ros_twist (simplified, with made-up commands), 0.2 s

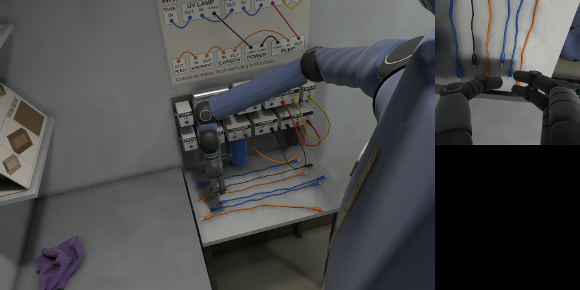R 692 -460 834, -1 1 -100, -67 74 1, 17, tips 0 -20 159, 15 19 160, -15 19 160. Base. Camera 152 473 1883, 38 -70 -61, -91 -41 -9

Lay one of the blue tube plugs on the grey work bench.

twist: {linear: {x: 0.052, y: 0.108, z: -0.110}, angular: {x: 0.02, y: 0.03, z: 0.25}}
gripper: {position: 0.017}
thumb: {thumb_x: 0.000, thumb_y: 0.000, thumb_z: 0.000}
index: {index_x: 0.000, index_y: 0.000, index_z: 0.000}
middle: {middle_x: 0.000, middle_y: 0.000, middle_z: 0.000}
cmd_vel: {linear: {x: 0.000, y: 0.000}, angular: {z: 0.00}}
